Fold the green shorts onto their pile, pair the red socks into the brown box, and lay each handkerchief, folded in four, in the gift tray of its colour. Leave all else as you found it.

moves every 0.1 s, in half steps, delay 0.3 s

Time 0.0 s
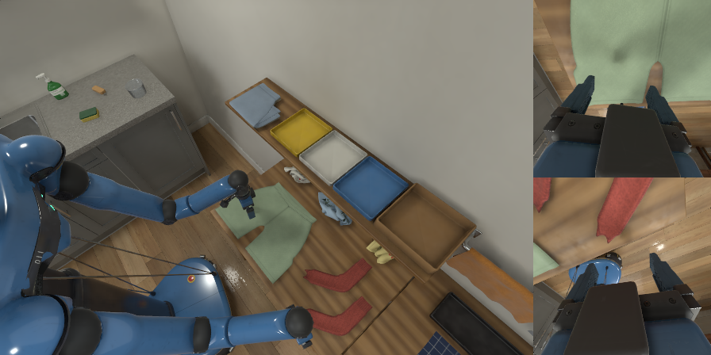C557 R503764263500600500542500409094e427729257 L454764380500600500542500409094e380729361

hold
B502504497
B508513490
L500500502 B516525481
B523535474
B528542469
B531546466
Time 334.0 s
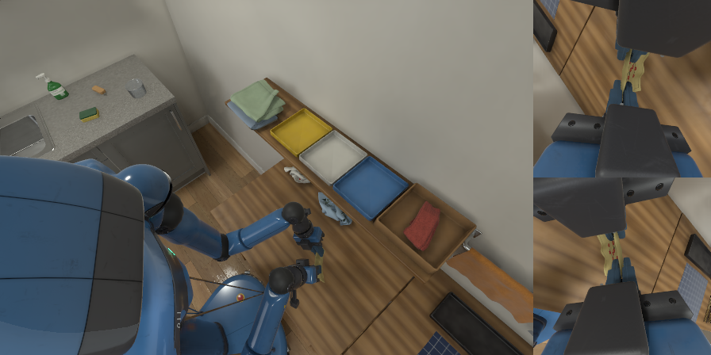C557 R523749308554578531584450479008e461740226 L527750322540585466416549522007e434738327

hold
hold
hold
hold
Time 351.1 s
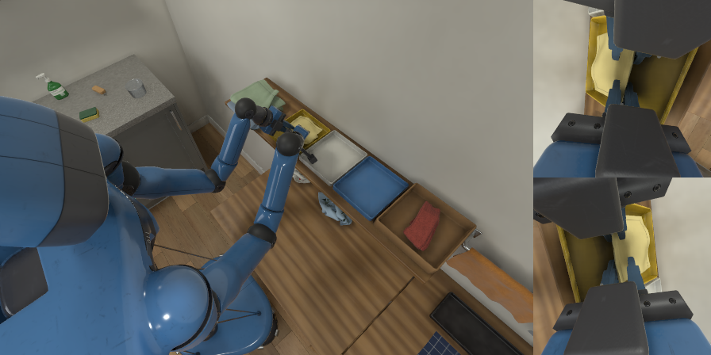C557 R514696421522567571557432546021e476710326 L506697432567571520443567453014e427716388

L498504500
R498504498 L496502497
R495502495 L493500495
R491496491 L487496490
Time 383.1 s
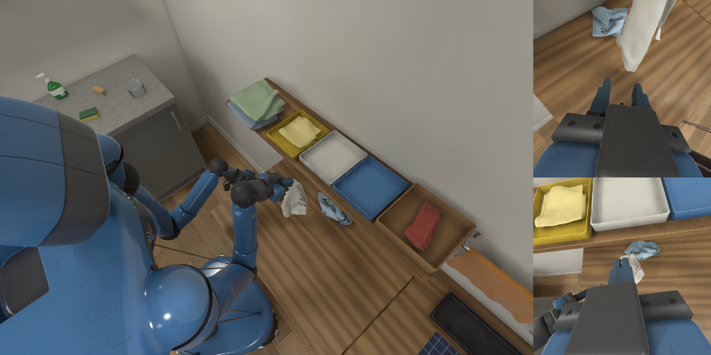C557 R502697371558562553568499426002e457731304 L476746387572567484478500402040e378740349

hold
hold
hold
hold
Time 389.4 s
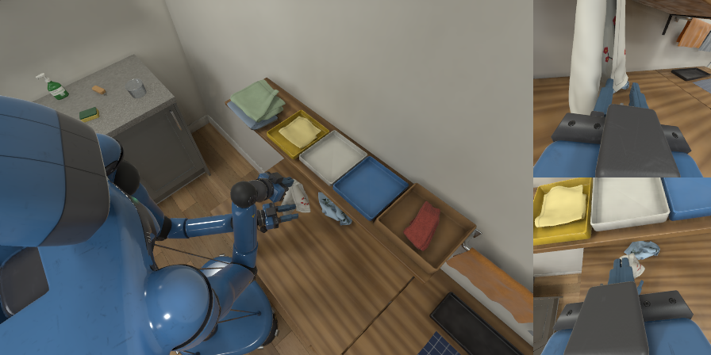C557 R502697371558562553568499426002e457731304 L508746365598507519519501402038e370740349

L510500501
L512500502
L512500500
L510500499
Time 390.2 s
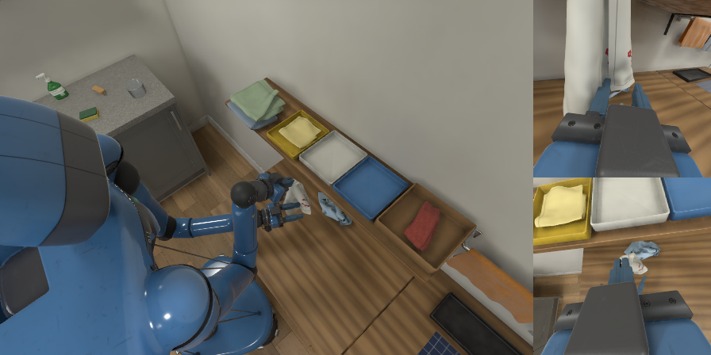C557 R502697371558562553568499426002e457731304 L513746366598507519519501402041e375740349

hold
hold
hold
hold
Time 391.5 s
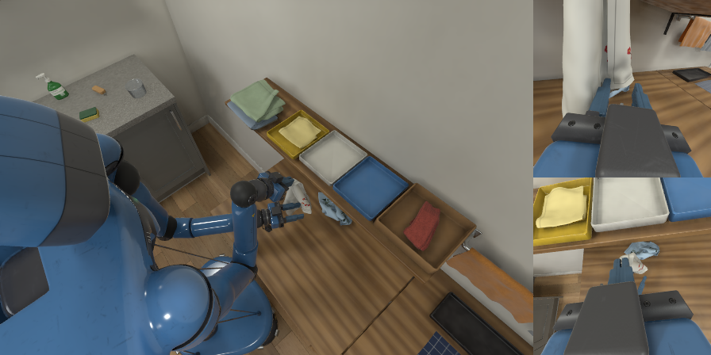C557 R502695371558562553568499426002e458730305 L513747366598507518518501402041e375740349

R500484500 L489498494499510508500
R500486500 L485498492499512508500
R500490500 L487496490499512506500
L489496492499508504500
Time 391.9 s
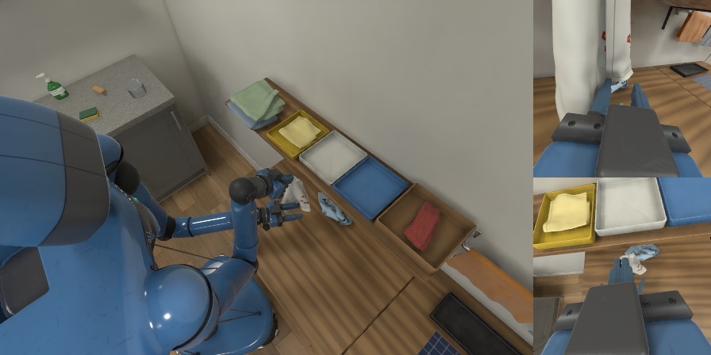C557 R502691371558562553568499426002e459728309 L512746366598513514514500401038e374740349

R500498500 L495496495
L498498498500502500500
hold
hold
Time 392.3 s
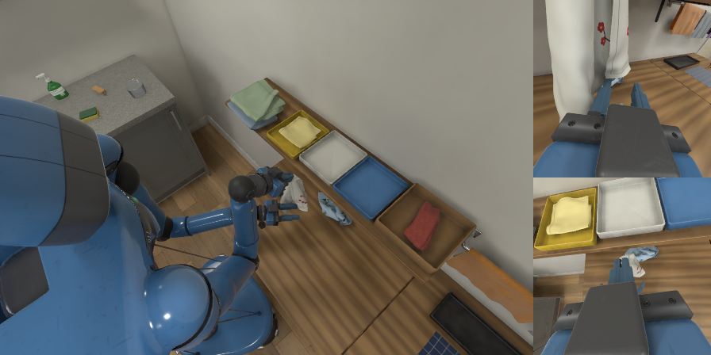C557 R502689371558562553568499426002e459727311 L509746364598517506506500400038e372740348

hold
hold
hold
hold
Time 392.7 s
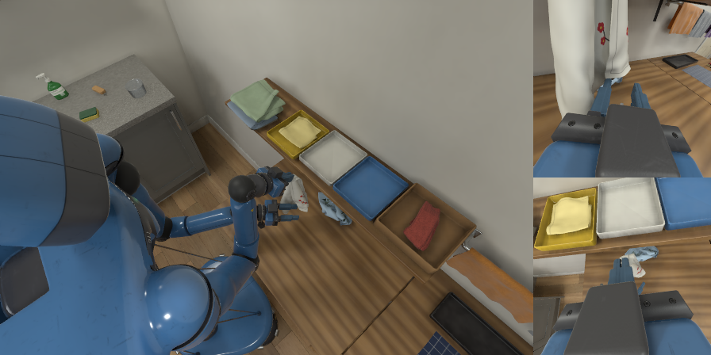C557 R502689371558562553568499426002e459727311 L509746364598517505505500400038e372740348

hold
hold
L498504498500500502500
L495506495501502504500
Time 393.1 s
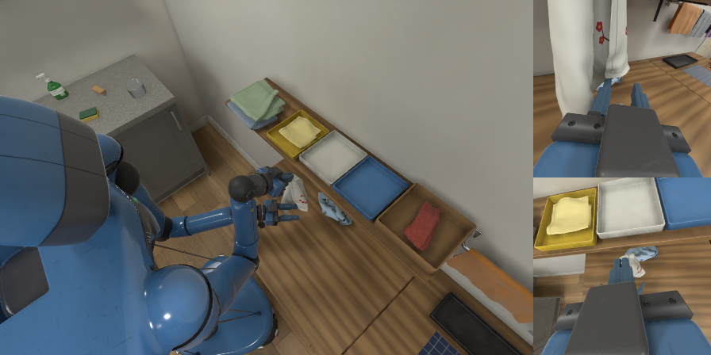C557 R502689371558562553568499426002e459727311 L509746364598517505505500400038e372740348

L493508495501504504500
L493510495499504504500
L493510495499504504500
L492508497499502504500
hold
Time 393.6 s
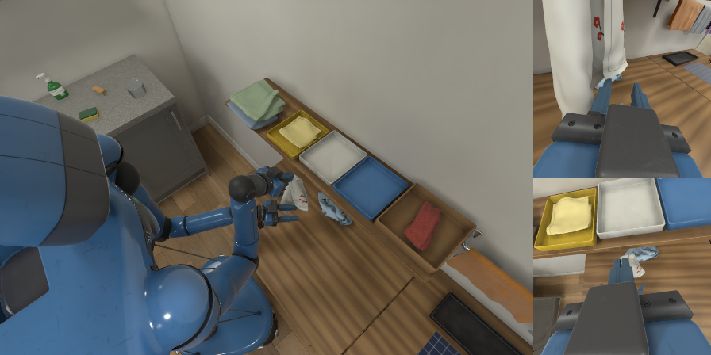C557 R502689371558562553568499426002e459727311 L508747363598520504504501400038e371740348

hold
L500500500
hold
hold
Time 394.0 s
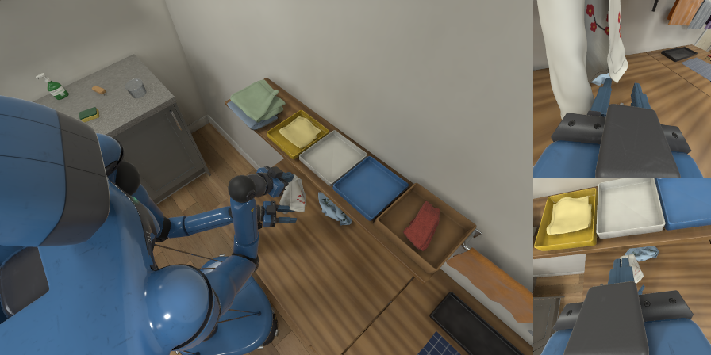C557 R502689371558562553568499426002e459727311 L506749362598522502502500400038e370740348

hold
hold
hold
hold
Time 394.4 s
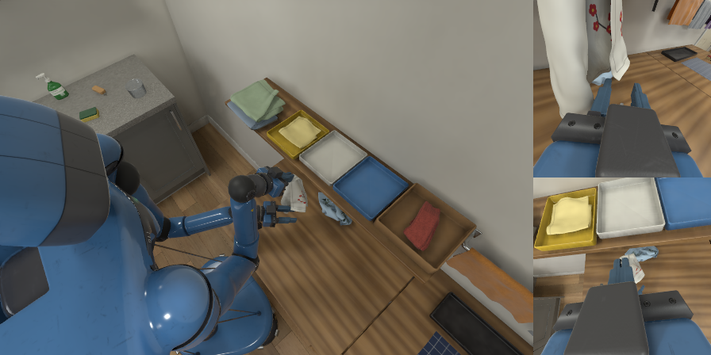C557 R502689371558562553568499426002e459727311 L506749362598522502502500400038e370740348

hold
hold
hold
hold
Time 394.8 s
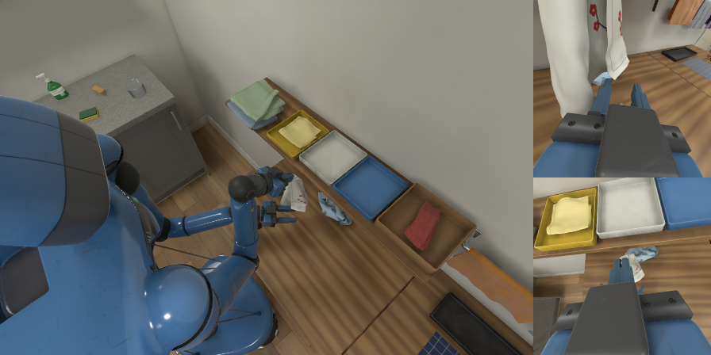C557 R502689371558562553568499426002e459727311 L506749362598522502502500400038e370740348

hold
hold
hold
hold
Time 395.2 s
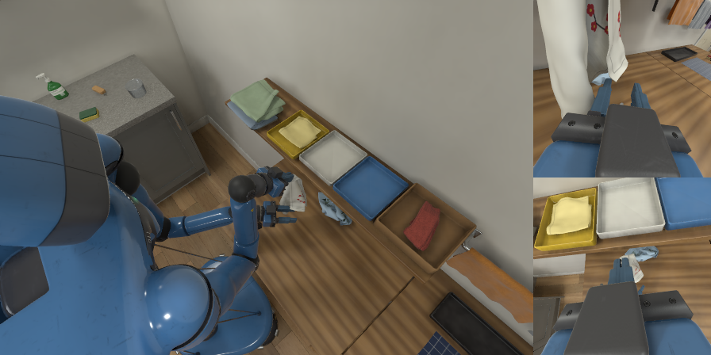C557 R502689371558562553568499426002e459727311 L506749362598522502502500400038e370740348

hold
hold
hold
hold
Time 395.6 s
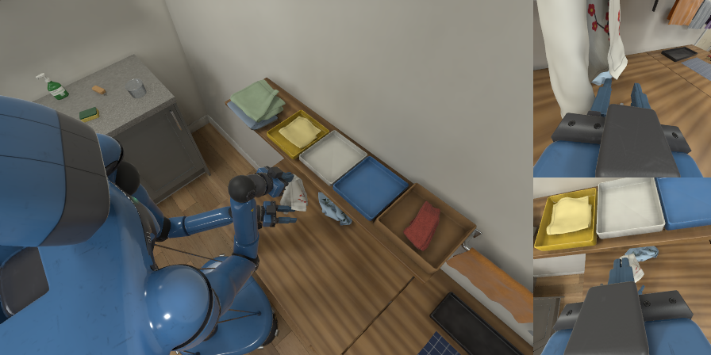C557 R502689371558562553568499426002e459727311 L506749362598522502502500400038e370740348

L499496504
L501494508500502500505
L504490513
L505488511
L505486509
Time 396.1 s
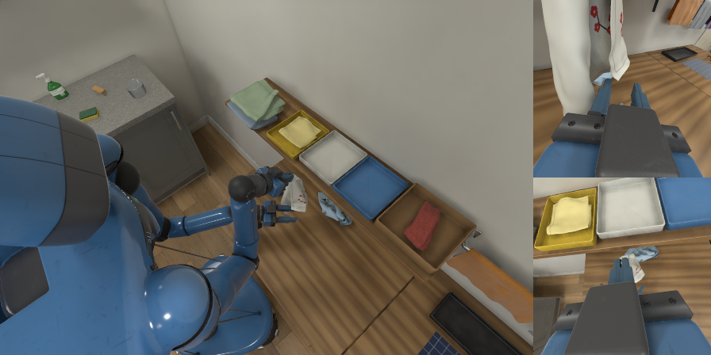C557 R502689371558562553568499426002e459727311 L506748363598522502502500400038e370740348

L505484507
L506482503
L506480501
L506482501
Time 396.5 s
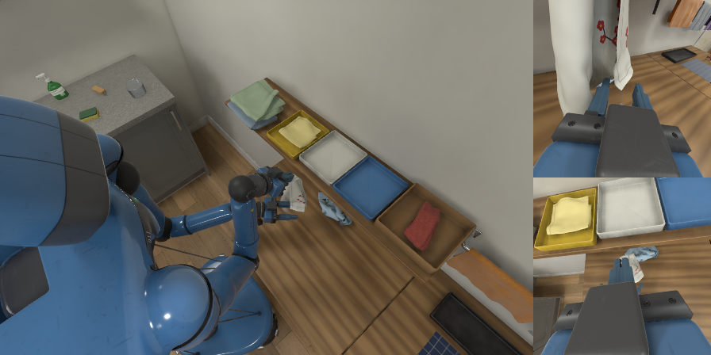C557 R502689371558562553568499426002e459727311 L507746365598522501501500400043e372740348

L504482501
L502484498
L503486496
hold
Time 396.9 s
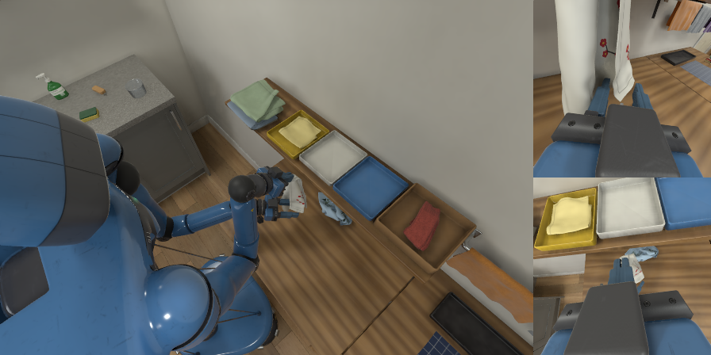C557 R502689371558562553568499426002e459727311 L509742366598522501501500400043e374740348

hold
hold
hold
hold
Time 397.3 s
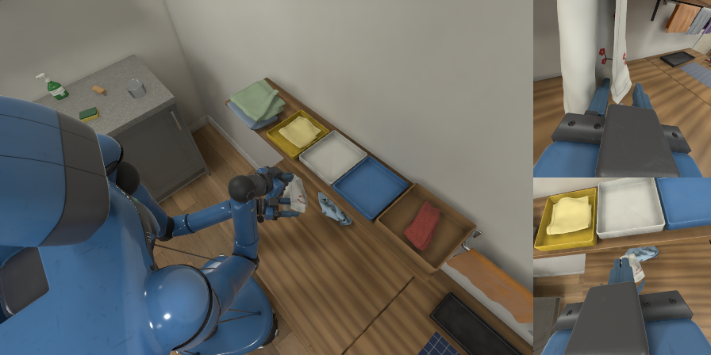C557 R502689371558562553568499426002e459727311 L509739365598522501501500400043e375740349

hold
hold
hold
hold
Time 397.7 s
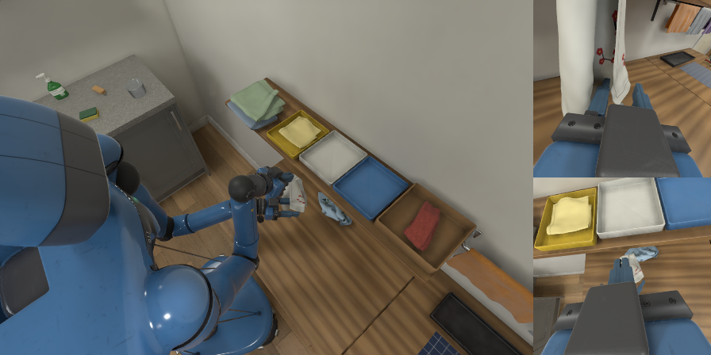C557 R502689371558562553568499426002e459727311 L509739365598522501501500400043e375740349

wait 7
L500498500500500500492
hold
L500500500
hold
hold
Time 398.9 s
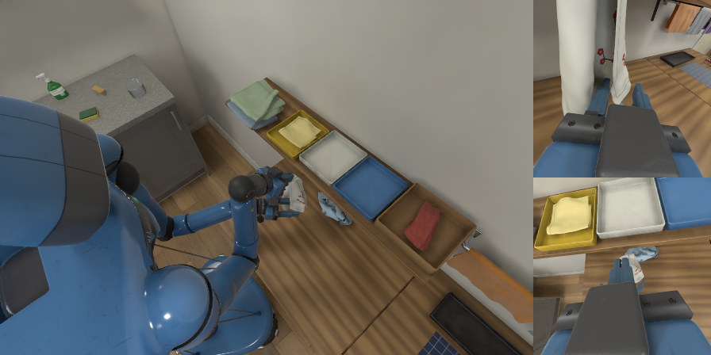C557 R502689371558562553568499426002e459727311 L509739365598522501501500400043e375740349

hold
L500500500500500500491
hold
hold
